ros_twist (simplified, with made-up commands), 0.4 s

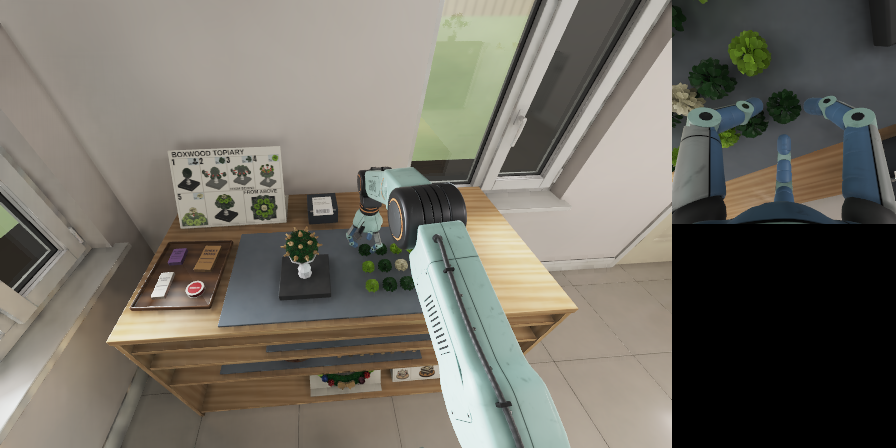R 631 -138 845, 0 0 -100, 97 26 0, 53, tips 0 -35 146, 30 17 145, -29 17 145. Base. Head -20 42. Camera 51 181 1526, 70 -25 -67, -34 -94 0

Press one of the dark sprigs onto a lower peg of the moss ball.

twist: {linear: {x: 0.001, y: 0.000, z: -0.058}, angular: {x: 0.00, y: 0.00, z: 0.00}}
gripper: {position: 0.060}
thumb: {thumb_x: 0.000, thumb_y: -0.009, thumb_z: 0.004}
index: {index_x: 0.010, index_y: 0.007, index_z: 0.005}
middle: {middle_x: -0.012, middle_y: 0.006, middle_z: 0.005}
cmd_vel: {linear: {x: 0.000, y: 0.000}, angular: {z: 0.000}}
head: {pan: 0.00, tilt: 0.00}
